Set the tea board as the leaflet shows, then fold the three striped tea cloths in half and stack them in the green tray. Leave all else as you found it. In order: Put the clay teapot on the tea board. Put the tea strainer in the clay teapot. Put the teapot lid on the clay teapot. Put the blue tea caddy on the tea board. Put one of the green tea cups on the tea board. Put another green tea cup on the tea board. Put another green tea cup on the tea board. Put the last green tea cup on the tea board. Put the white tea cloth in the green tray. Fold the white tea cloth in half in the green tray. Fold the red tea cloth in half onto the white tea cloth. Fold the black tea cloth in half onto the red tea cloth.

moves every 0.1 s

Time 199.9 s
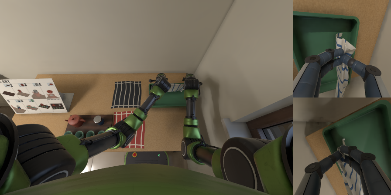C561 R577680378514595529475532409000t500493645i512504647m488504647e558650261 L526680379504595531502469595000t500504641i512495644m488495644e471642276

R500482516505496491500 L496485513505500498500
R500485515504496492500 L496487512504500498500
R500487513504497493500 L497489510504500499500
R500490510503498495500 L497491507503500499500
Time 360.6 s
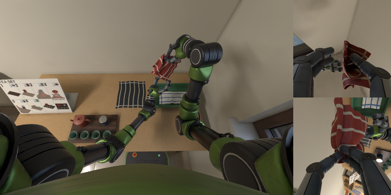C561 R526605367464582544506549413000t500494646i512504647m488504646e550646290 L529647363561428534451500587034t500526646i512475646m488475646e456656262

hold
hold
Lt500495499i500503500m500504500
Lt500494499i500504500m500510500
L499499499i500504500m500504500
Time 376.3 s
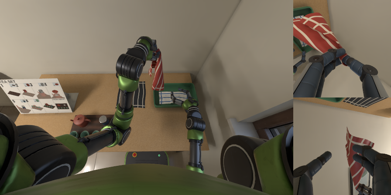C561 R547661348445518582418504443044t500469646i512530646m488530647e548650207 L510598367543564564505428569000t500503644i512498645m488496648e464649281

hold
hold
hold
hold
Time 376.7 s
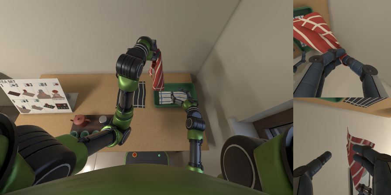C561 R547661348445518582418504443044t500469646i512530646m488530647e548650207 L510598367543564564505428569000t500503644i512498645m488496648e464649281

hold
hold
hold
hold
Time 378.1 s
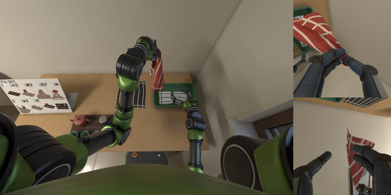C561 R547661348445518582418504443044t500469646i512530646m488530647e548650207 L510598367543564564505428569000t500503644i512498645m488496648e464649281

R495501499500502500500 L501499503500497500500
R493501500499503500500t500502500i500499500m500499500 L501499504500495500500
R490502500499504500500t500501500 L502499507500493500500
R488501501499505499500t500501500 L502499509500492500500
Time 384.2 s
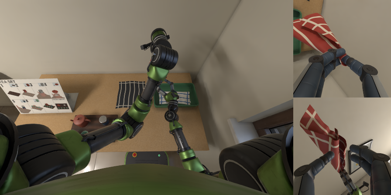C561 R523655364449477583415500448032t500475646i512524647m488524646e560656226 L514598384508564576473428564000t500503644i512498645m488497648e479641288

R495485490496501497500
R494485490496501497500
R493485490496501497500
R494485490496501498500
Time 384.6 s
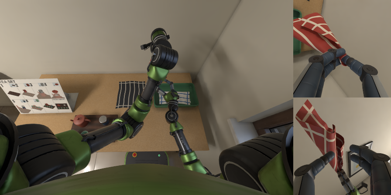C561 R522650361449482584414500449031t500475646i512524647m488524646e562655223 L514598385508565576473428564000t500503644i512498645m488497648e479641288

R494484490496501498500t500501500i500499500
R494484491496501498500m500499500
R493484493496501497500
R492485498495501497500
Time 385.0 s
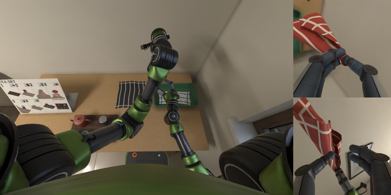C561 R520645358450488586414500450030t500476646i512523647m488524646e564654221 L514598385508564576473428564000t500503644i512498645m488497648e479641288

R492486503494500497500
R491486507494500497500
R491487510494500496500
R491487511494500496500
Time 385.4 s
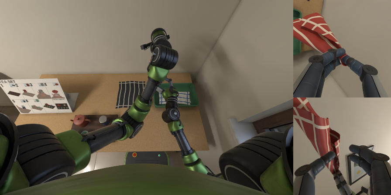C561 R517641360450495587413500450030t500476646i512523647m488523646e564655224 L514598385508564576473428564000t500503644i512498645m488497648e479641288

R492489511494500496500
R491490511495500497500
R491491512496500498500
R490494513
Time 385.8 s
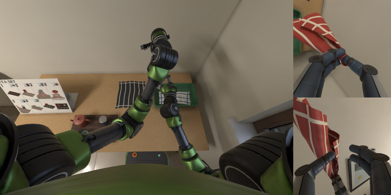C561 R515638364450502587413500450030t500476646i512523647m488523646e561656230 L514598385508564576473428564000t500503644i512498645m488497648e479641288

R491496514
R492498514
R494499514
R497499512
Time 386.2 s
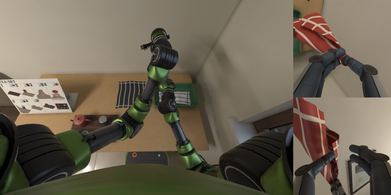C561 R512637369450503587413500450030t500476646i512523647m488523646e559657235 L514598385508565576473428564000t500503644i512498645m488497648e479641288

R499499511
R500499509
R500500508
R500500506
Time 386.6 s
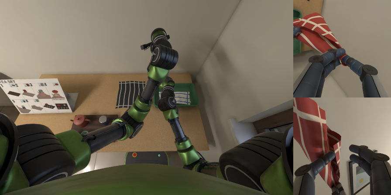C561 R512638372450503587413500450030t500476646i512523647m488523646e557658238 L514598384508565576473428564000t500503644i512498645m488497648e479641288

R500499504
hold
hold
hold
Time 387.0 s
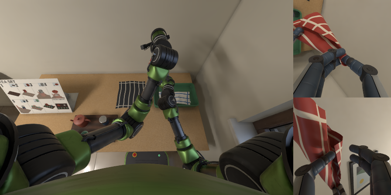C561 R512638374450503587413500450030t500476646i512523647m488523646e557658239 L514598384508565576473428564000t500503644i512498645m488497648e479641288

hold
hold
hold
hold
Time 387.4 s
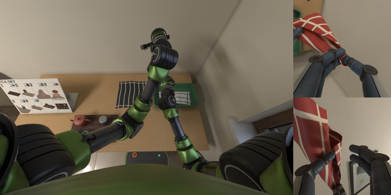C561 R512638374450503587413500450030t500476646i512523647m488523646e557658239 L514598385508565576473428564000t500503644i512498645m488497648e479641288

hold
hold
hold
R500499500
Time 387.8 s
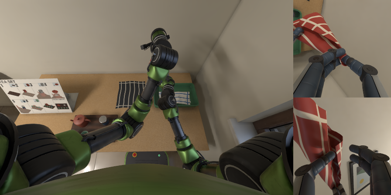C561 R512638374450503587413500450030t500476646i512523647m488523646e557658239 L514598384508565576473428564000t500503644i512498645m488497648e479641288

R500499501
R500499504
R499499506
R497499507
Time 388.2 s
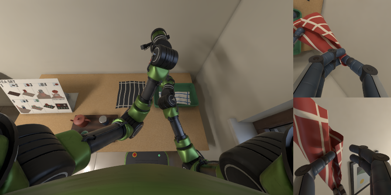C561 R513637375450503587413500450030t500476646i512523647m488523646e556658240 L514598385508564576473428564000t500503644i512498645m488497648e479641288

R495499508
R493499508
R493499508t500501500i500499500
R493500506m500499500
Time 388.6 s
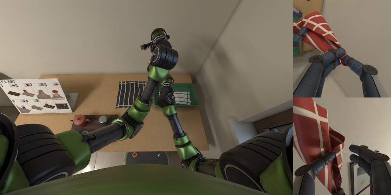C561 R511637378450503587413500450029t500477646i512523647m488523646e555658243 L514598384508565576473428564000t500503644i512498645m488497648e479641288

R493499505
R494499504
R495499503
Rt500499500
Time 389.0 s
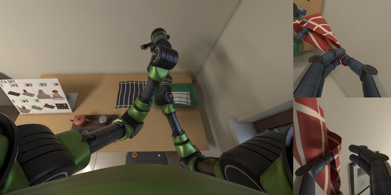C561 R509637380450503587413500450028t500477646i512522647m488522646e554658245 L514598384508565576473428564000t500503644i512498645m488497648e479641288

hold
R499499499
hold
hold
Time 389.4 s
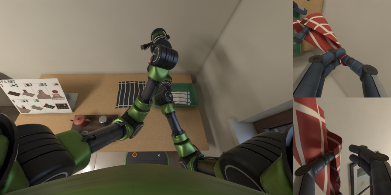C561 R509637380450503587413500450029t500476646i512522647m488522646e554658246 L514598384508565576473428564000t500503644i512498645m488497648e479641288

hold
hold
hold
hold
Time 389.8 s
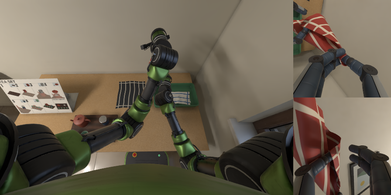C561 R509637380450503587413500450029t500476646i512522647m488522646e554658246 L514598384508565576473428564000t500503644i512498645m488497648e479641288

hold
hold
hold
hold
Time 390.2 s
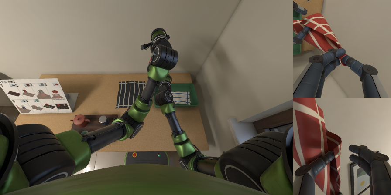C561 R509637380450503587413500450029t500476646i512522647m488522646e554658246 L514598384508564576473428564000t500503644i512498645m488497648e479641288

hold
R498499501
R496500504t500501500i500499500
R495500506m500499500
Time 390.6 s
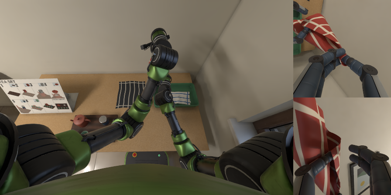C561 R508637381450503587413500450028t500477646i512522647m488522646e554658246 L514598384508564576473428564000t500503644i512498645m488497648e479641288

R495500507t500504500i500496500m500496500
R496499506t500504499i500497499m500497499
R498499505t500512496i500491497m500491498
R500499504t500505500i500495500m500496500
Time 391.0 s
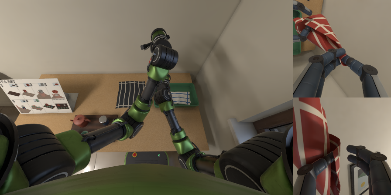C561 R507638383450503587413500450014t500485644i512516645m488517645e553658249 L514598384508565576473428564000t500503644i512498645m488497648e479641288

R502499502i500497501
R503499502t500500502i500498501m500498501
R504499501t500503501i500496501m500497501
Rt500504500i500496500m500496500
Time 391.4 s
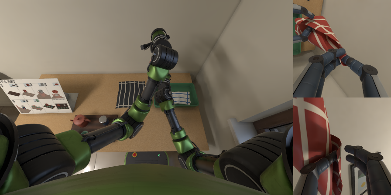C561 R509638384450503587413500450010t500486646i512513647m488514647e553658249 L514598384508564576473428564000t500503644i512498645m488497648e479641288

Rt500504500i500496500m500495500
Rt500505498i500496499m500496499
Rt500511495i500492497m500492497
Rt500504500i500496500m500496500
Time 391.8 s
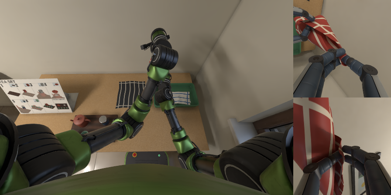C561 R509637384450503587413500450000t500494643i512507645m488508645e553658249 L514598384508565576473428564000t500503644i512498645m488497648e479641288

Ri500497501
Rt500495502i500497501m500498501
Ri500495500m500496500
Ri500494499m500495500
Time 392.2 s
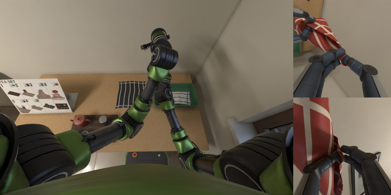C561 R509637384450503587413500450000t500490645i512504647m488506646e553658249 L514598384508565576473428564000t500503644i512498645m488497648e479641288

Ri500495500m500495500
Rm500495500
Rt500511495i500492496m500493496
Rt500523488i500483490m500485491
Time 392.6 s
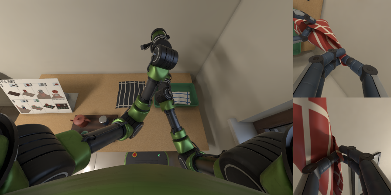C561 R509637384450503587413500450000t500489645i512501647m488501646e553658249 L514598384508565576473428564000t500503644i512498645m488497648e479641288

Rt500531481i500477485m500479486
hold
Rm500480488
hold
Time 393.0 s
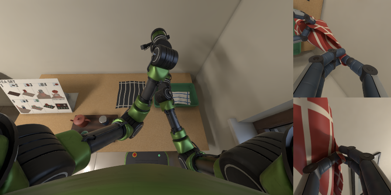C561 R509637384450503587413500450000t500491644i512501646m488500645e553658249 L514598384508565576473428564000t500503644i512498645m488497648e479641288

hold
hold
hold
hold
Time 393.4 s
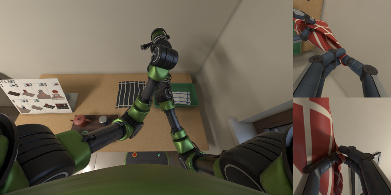C561 R509637384450503587413500450000t500491644i512501646m488500645e553658249 L514598384508565576473428564000t500503644i512498645m488497648e479641288

hold
hold
hold
hold
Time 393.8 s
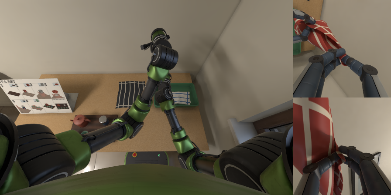C561 R509637384450503587413500450000t500491644i512501646m488500645e553658249 L514598384508565576473428564000t500503644i512498645m488497648e479641288

hold
hold
hold
R499500499 L499500499500498498500
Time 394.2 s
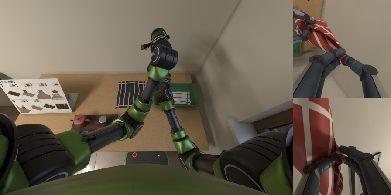C561 R509637384450503587413500450000t500491644i512501646m488500645e553658249 L514598384508564576473428564000t500503644i512498645m488497648e479641288

R499501499 L499501499500497496500
R500502499 L499502499500495494500
R500503499 L499503500500494491500
R501504499 L499504500499492488500
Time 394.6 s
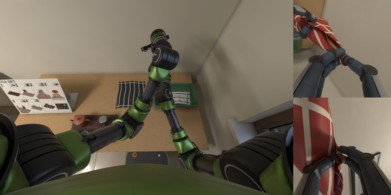C561 R509638384450503587413500450000t500491644i512501646m488500645e553658249 L514599385509564576464431562000t500503644i512498645m488497648e479641287

R501505499 L498505501499490485500
R501506499 L498506501499488483500
R501507499 L498506501499487481500
R501507499 L498507501499486480500t500472481
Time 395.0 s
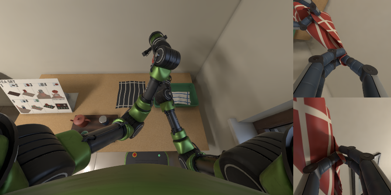C561 R509640384450503587413500450000t500491644i512501646m488500645e553658249 L514601385512563577444440557000t500503644i512498645m488497647e480640288

R501507499 L498507501498486480500
R501507499501501500500 L498507501498486480500
R501508499 L498507501498486480500
R501508498 L498507501498486480500
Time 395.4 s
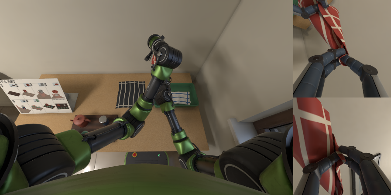C561 R510643384451502587413500451000t500491644i512501646m488500645e553658248 L514604386514561578424456548000t500503644i512498646m488498647e481639288

R501508498 L498507502499485480500
R501507498 L498507502499485480500
R501506499 L498507502499486479500
R501506499 L498507501498486479500
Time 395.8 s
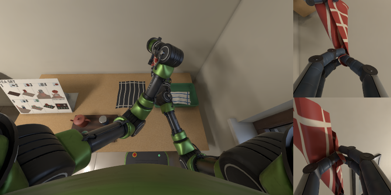C561 R510646384451502587413500451000t500491644i512501646m488500645e554658247 L513606387515559580409476535000t500503644i512498646m488498647e481638289

R501506499 L498507501498486479500
R501507498501501500500 L498507501498486480500
R501507498 L498507501498486480500
R501506498 L498506501498488479500
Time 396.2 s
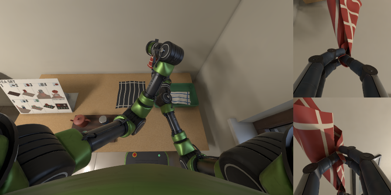C561 R511648384452502587413500452000t500491644i512501646m488500645e554658247 L513609388516557581402498520000t500503644i512497646m488498647e482637291

R501505498500501500500 L498506501497489478500
R502504498499501500500 L498505501497490478500
R501505498 L498505501497490478500
R501504498499502499500 L498505501497490478500
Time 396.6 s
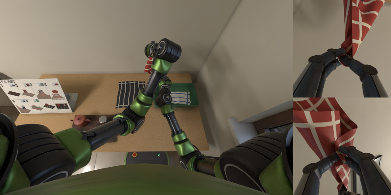C561 R512650384452502588412500452000t500491644i512501646m488500645e554658246 L513611389520554582403523508000t500502644i512497646m488499647e481637293

R501505498 L498505501497490477500
R501504498499502499500 L498505501497491477500
R501504498 L497505501497491477500
R501504497499501500500 L498505500497491477500
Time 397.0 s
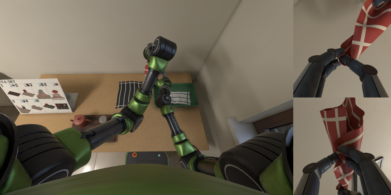C561 R512651383454504589411500454000t500491644i512501646m488500645e554658246 L512613389525551582412547497000t500502644i512497646m488499647e479637294

R502504497499502500500 L498505500497490477500
R502504497 L498505501497490477500
R502504497 L498505501497491478500
R502504497499501499500 L498505501497491478500
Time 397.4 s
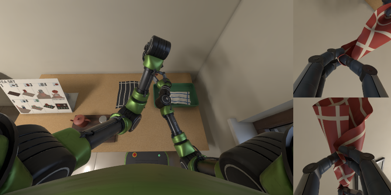C561 R513653383456504589410500456000t500491644i512501646m488500645e555658245 L512614390528547584427567487000t500502643i512497646m488499647e477638295

R502503497499502499500 L498505500497491477500
R502503497 L499504500498491477500
R502502497 L499504500498491477500
R503503496499501500500 L498504500498490477500
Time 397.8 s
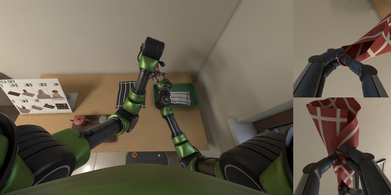C561 R514654382457506590410500457000t500491644i512501646m488500645e555658244 L512616391530541586448583479000t500501643i512497646m488499647e474639294

R503502496499502500500 L498504500497490477500
R503502496 L499504500497491477500
R503501496499502499500 L499503500497491477500
R504501496499502498500 L499504499495491478500
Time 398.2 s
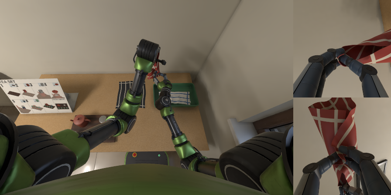C561 R515655381459507591409500459000t500491644i512501646m488500645e555658244 L512617391531536588474592472000t500501643i512497646m488499647e470641293

R504501495498502497500 L499504499493490479500
R505501495498501496500 L499503499491489480500
R505501495497501496500 L499503500490489481500
R506500495497502495500 L500502499489489481500
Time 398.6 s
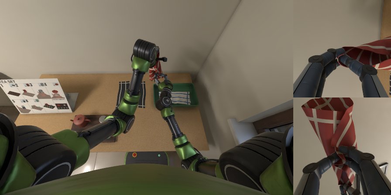C561 R517656380461511591408503460000t500491644i512501646m488500645e556658242 L512619391528538588499592461000t500501643i512497646m488499647e469641293

R506500494497502495500 L500502499489489481500
R506500494497502495500 L499502499488489481500
R506500493497502495500 L499502499488489481500
R506499493496502495500 L499502498489490481500
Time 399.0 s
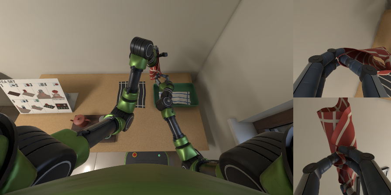C561 R519656378464516592408506462000t500491644i512501646m488500645e556658241 L512620391526543586523584451000t500501643i512497646m488499647e467641295

R506498493496502495500 L500502498489490481500t500474483
R507498494496501495500 L500502498489489480500
R507498493497501495500 L500501498489489480500
R508499493497502495500 L500501498489489480500
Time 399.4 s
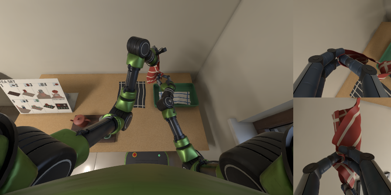C561 R522656377466522591407510463000t500491644i512501646m488500645e557658240 L512620391525548584547570446000t500501643i512497646m488499647e466641296

R507499493497502495500 L499501498489489481500
R506498493497502496500 L499501498489490482500
R506499494497502496500 L499501498490490483500
R506498494497502496500 L499501499491491484500
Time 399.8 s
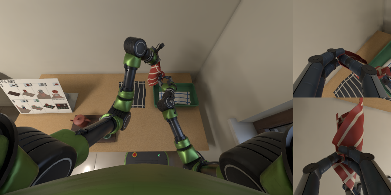C561 R524656375470527591407513465000t500491644i512501646m488500645e557658239 L512621391526553581565552445000t500500643i512497646m488499647e464641296

R505498495498501496500 L499501499492492486500
R504498495498501497500 L499501499493493488500
R503499496499501497500 L500501498494495490500i500524486
R503499497499501498500 L500500498496496492500
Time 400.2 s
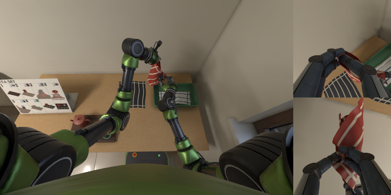C561 R526656373472530591407516466000t500491644i512501646m488500645e558658238 L512622391527556579576539447000t500500643i512497647m488498647e462642295

hold
R501499498 L499499499499498497500
Rt500528483
hold
